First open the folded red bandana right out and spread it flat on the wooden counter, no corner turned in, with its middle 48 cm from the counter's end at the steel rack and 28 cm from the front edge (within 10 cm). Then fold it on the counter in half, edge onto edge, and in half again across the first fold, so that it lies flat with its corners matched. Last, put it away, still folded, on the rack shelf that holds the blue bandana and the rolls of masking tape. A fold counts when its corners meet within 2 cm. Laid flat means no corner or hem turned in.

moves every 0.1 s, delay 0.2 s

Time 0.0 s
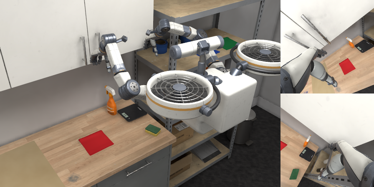C534 R516705682500600500442500582096t515488623i521606624m504606625r487607622l472604602e588684684 L449695612500600500559500419096t515512623i521394624m504394625r487393622l472396602e487691549

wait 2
Li501500500r500511501l500502501
Li502500500m501500500r500542494l502524507
Lm502500500r502564467l506554496
Li502500500r503552448l507562468
Lr502523454l504539454
Lr501504475l502512462
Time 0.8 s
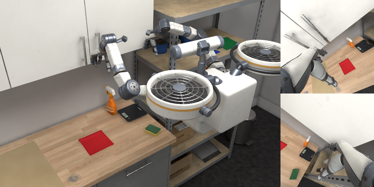C534 R516705682500600500442500582096t515488623i521606624m504606625r487607622l472604602e588684684 L449695612500600500559500419096t515512623i523395624m505394625r488449604l476436606e487691549

hold
Lr500501497
Lr500500498l500500498
Ri501500500r500489501l500498501
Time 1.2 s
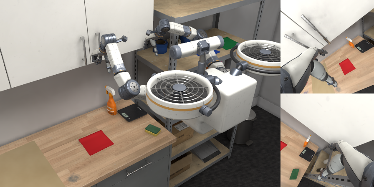C534 R516705682500600500442500582096t515488623i521606624m504606625r487607622l472604602e588684684 L449695612500600500559500419096t515512623i524395624m506394625r490460567l479461561e487691549

Ri502500500m501500500r500458494l502476507
Rm502500500r502436467l506446496
Rm502500500r503448447l507438468
Ri501500500r502475456l504461454
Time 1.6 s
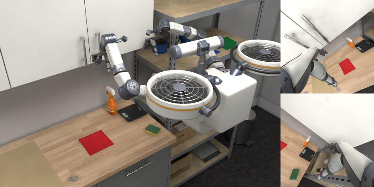C534 R516705682500600500442500582096t515488623i523605624m505606625r488564615l474579609e588684684 L449695612500600500559500419096t515512623i524395624m506394625r490460566l478461560e487691549

Rl502488462
hold
Rr500501495l501500494
R500501500r500500498l500500498 L500501500
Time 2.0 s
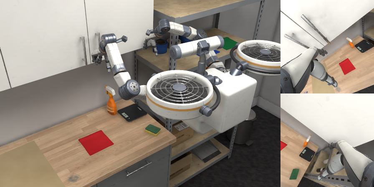C534 R516705682500600500442500582096t515488623i524605624m506606625r490539571l479539562e588684684 L449695612500600500559500419096t515512623i524395624m506394625r490460566l478461560e487691549

R500504500r500500498e500504500 L500504500e500504500
R500508500r500500498e500509500 L500508500e500508500
R500512500r500500498e500513500 L500512500e500512500
R500516500e500516500 L500516500e500516500
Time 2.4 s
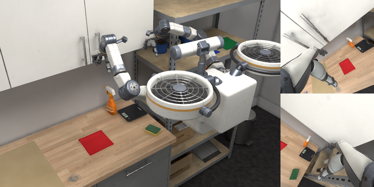C534 R516707682500600500442500582096t515488623i524605624m506606625r490540568l478539560e588685684 L449697612500600500559500419096t515512623i524395624m506394625r490460566l478461560e486693549

R500519500r500501499e500519500 L500519500e500519500
R500523500e500521501 L500522500e500522499
R500526500e501522502 L500525500e499524498
R500523500e501521501 L500523500e499523499
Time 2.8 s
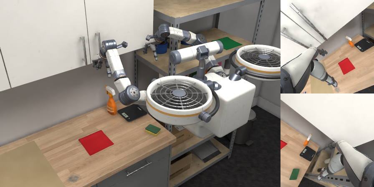C534 R516715681500600500442500582096t515488623i524605624m506606625r490540566l478539560e588693684 L449705612500600500559500419096t515512623i524395624m506394625r490460566l478461560e486701549

R500521500e500521500 L500522500e500521500
R500520500e500521500 L500521500e500521500
R500520500e500521500 L500520500e500520500
R500520500e500520500 L500521500e500521500
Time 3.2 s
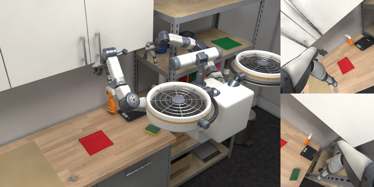C534 R516725681500600500442500582096t515488623i524605624m506606625r490540566l478539560e589703685 L449715612500600500559500419096t515512623i524395624m506394625r490460566l478461560e486711549

R500520500e500520500 L500519500e500520500
R500519500e500520500 L500519500e500519501
R500519500e500520500 L500519500e500519500
R500521500e500520500 L500521500e500521500
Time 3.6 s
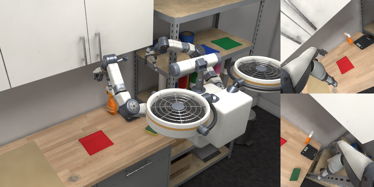C534 R516733682500600500442500582096t515488623i524605624m506606625r490540566l478539560e589711685 L449724612500600500559500419096t515512623i524395624m506394625r490460566l478461560e486720549

R500519500e500519500 L500519500e500519500
R500519500e500519500 L500519500e500519500
R500519500e500519500 L500519500e500519500
R500520500e500519500 L500519500e500519500
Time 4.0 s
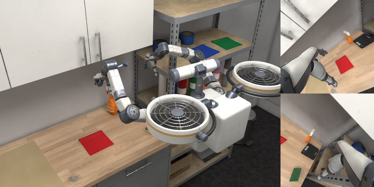C534 R516742681500600500442500582096t515488623i524605624m506606625r490540566l478539560e589720685 L449732612500600500559500419096t515512623i524395624m506394625r490460566l478461560e486729549

R500519500e500519500 L500519500e500519500
R500519500e500519500 L500519500e500519500
R500519500e500519500 L500519500e500519500
R500518500e500519500 L500519500e500519500
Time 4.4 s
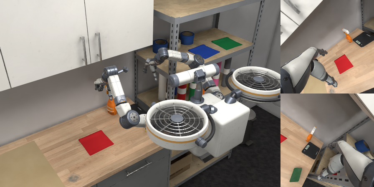C534 R516751681500600500442500582096t515488623i524605624m506606625r490540566l478539560e589728685 L449741612500600500559500419096t515512623i524395624m506394625r490460566l478461560e486737549

R500518500e500519499 L500519500e500519500
R500519500e500519500 L500519500e500519500
R500519500e500519500 L500519500e500519500
R500519501e500519500 L500519500e500519500
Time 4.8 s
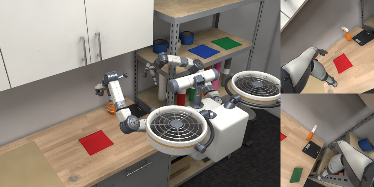C534 R516759681500600500442500582096t515488623i524605624m506606625r490540566l478539560e589737685 L449749612500600500559500419096t515512623i524395624m506394625r490460566l478461560e486745549

R500519500e500519500 L500519500e500519500
R500520500e500520500 L500519500e500519500
R500519500e500519500 L500519500e500519500
R500519500e500519500 L500519500e500519500
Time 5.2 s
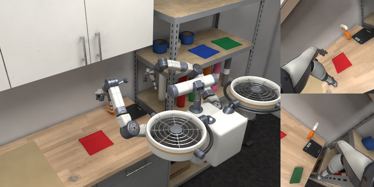C534 R516767682500600500442500582096t515488623i524605624m506606625r490540566l478539560e589745685 L449757612500600500559500419096t515512623i524395624m506394625r490460566l478461560e486754549

R500518500e500519500 L500518500e500518500
R500518500e500518500 L500518500e500518500
R500518500e500518499 L500518500e500518500
R500517500e500518499 L500517500e501517501
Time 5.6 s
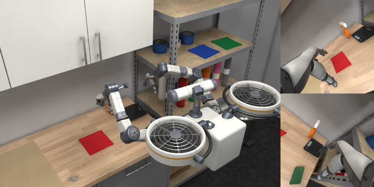C534 R516775682500600500442500582096t515488623i524605624m506606625r490540566l478539560e589753685 L449766612500600500559500419096t515512623i524395624m506394625r490460566l478461560e486762549

R500514500e500517498 L500514500e502515502
R500510500e500513498 L500510500e501511502
R500507500e500508499 L500506500e500507501
Re500503500 L500503500
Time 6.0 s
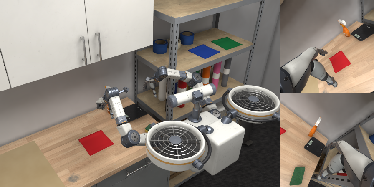C534 R516782682500600500442500582096t515488623i524605624m506606625r490540566l478539560e588760684 L449772612500600500559500419096t515512623i524395624m506394625r490460566l478461560e487768549

hold
hold
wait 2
R499503498498500501500
R497506495495500502500
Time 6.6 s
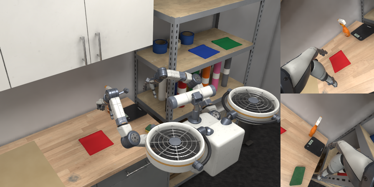C534 R516782682500600500442500582096t515488623i524605624m506606625r490540566l478539560e588761684 L449772612500600500559500419096t515512623i524395624m506394625r490460566l478461560e486769549

R494509491492500502500e500503502
R492513487489501503500e500503502
R491515483486501504500e500506504
R490517479482502505500e500509506
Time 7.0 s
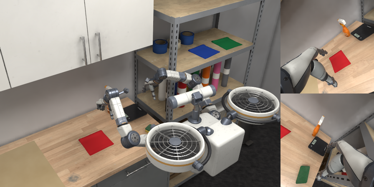C534 R513786677497599489443508582096t515488623i524605624m506606625r490540566l478539560e588762685 L449772612500600500559500419096t515512623i524395624m506394625r490460566l478461560e486769549

R489518475478504505500e500510507
R489519470474505505500e500511507
R489518466470507504500e500512507
R490515463466509502500e500515508
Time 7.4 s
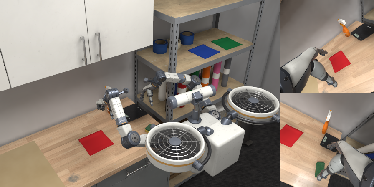C534 R509794665488590458445529578096t515488623i524605624m506606625r490540566l478539560e588767688 L449772612500600500559500419096t515512623i524395624m506394625r490460566l478461560e486769549

R491512460462511500500e501516509
R492508461459514498500e502517509
R493503462455518494500e502519509
R493498464451520490500e502520509
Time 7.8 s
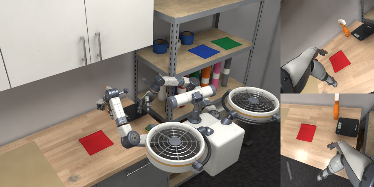C534 R505797649479562424455563563096t515488623i524605624m506606625r490540566l478539560e588771690 L449772612500600500559500419096t515512623i524395624m506394625r490460566l478461560e486769549

R492494470449522485500e503520508
R490492478446524480500e503522508
R488490486443525475500e504524508
R485490496441526471500e504523507
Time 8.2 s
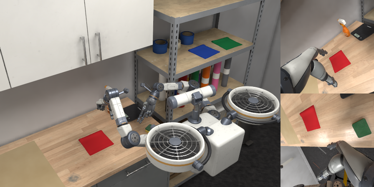C534 R500793633453496412488599502096t515488623i524605624m506606625r490540566l478539560e589782695 L449772612500600500559500419096t515512623i524395624m506394625r490460566l478461560e487769549

R482490505440526468500e505521506
R480489512442525468500
R479486518447524471500
R480483523451524475500
